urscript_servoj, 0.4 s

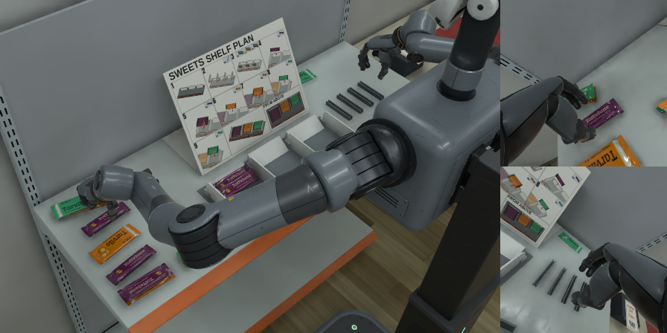R joints -21 69 -1 130 40 -56 39, 468 -373 154, 0 0 -100, 100 0 0, 42, tips 17 17 124, 26 76 125, 6 76 125, -13 40 67. L joints 28 75 -56 86 53 -28 40, 603 472 50, 0 0 -100, -100 -7 0, 46, tips 16 -16 124, 26 -78 125, 6 -79 125, -13 -41 66. Torso joints 797. Base. Camera -307 838 1194, 50 -47 -73, -66 -75 3
servoj([-0.3581, 1.2110, -0.0101, 2.2645, 0.7000, -0.9718, 0.6772]) # right
rq_move(143) # right
set_thumb([0.017, 0.017, 0.124]) # right
set_index([0.026, 0.076, 0.125]) # right
set_middle([0.006, 0.076, 0.125]) # right
set_ring([-0.013, 0.040, 0.067]) # right
servoj([0.4885, 1.3041, -0.9739, 1.4926, 0.9164, -0.4964, 0.6984]) # left
rq_move(132) # left
set_thumb([0.016, -0.016, 0.124]) # left
set_index([0.026, -0.078, 0.125]) # left
set_middle([0.006, -0.079, 0.125]) # left
set_ring([-0.013, -0.041, 0.066]) # left
set_torso([0.797])
set_base([0.000, 0.000, 0.0000])

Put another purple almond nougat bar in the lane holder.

rq_move(142) # right
set_index([0.027, 0.076, 0.125]) # right
set_middle([0.006, 0.075, 0.124]) # right
set_ring([-0.013, 0.040, 0.066]) # right
servoj([0.4659, 1.2323, -0.9826, 1.4121, 0.8744, -0.4523, 0.7020]) # left
set_thumb([0.016, -0.015, 0.124]) # left
set_index([0.026, -0.079, 0.125]) # left
